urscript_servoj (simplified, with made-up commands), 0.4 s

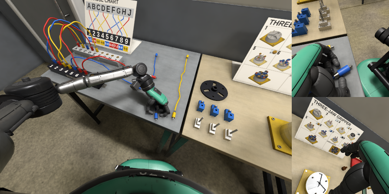R joints 70 124 -26 114 -78 88 -148, 297 -500 422, 1 0 -100, 86 -51 1, 96, tips 15 -12 123, 21 106 124, 4 106 125, -13 107 122, -28 104 102. L joints 67 28 -82 87 109 -72 -41, 355 -18 -1, -45 8 -89, 16 99 1, 14, tips 17 -27 106, 17 -68 108, 7 -44 74, -10 -39 64, -21 -39 58. Torso joints 251. Base. Head 5 48. Camera 127 6 473, 57 6 -82, 8 -100 -1
right: servoj([1.2267, 2.1656, -0.4530, 1.9832, -1.3549, 1.5387, -2.5791])
right: rq_move(0)
right: set_thumb([0.015, -0.012, 0.123])
right: set_index([0.021, 0.106, 0.124])
right: set_middle([0.004, 0.106, 0.125])
right: set_ring([-0.013, 0.107, 0.122])
right: set_little([-0.028, 0.104, 0.102])
left: servoj([1.1733, 0.4844, -1.4254, 1.5173, 1.8959, -1.2606, -0.7219])
left: rq_move(217)
left: set_thumb([0.017, -0.027, 0.106])
left: set_index([0.017, -0.068, 0.108])
left: set_middle([0.007, -0.044, 0.074])
left: set_ring([-0.010, -0.039, 0.064])
left: set_little([-0.021, -0.039, 0.058])
set_torso([0.251])
set_base([0.000, 0.000, 0.0000])
set_head([0.0835, 0.8417])

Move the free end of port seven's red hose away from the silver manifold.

left: servoj([1.1976, 0.5011, -1.4057, 1.5584, 1.9073, -1.2817, -0.6834])
left: rq_move(218)
left: set_ring([-0.010, -0.040, 0.065])
left: set_little([-0.021, -0.039, 0.059])
set_base([0.000, 0.000, -0.0001])
set_head([0.0835, 0.8403])
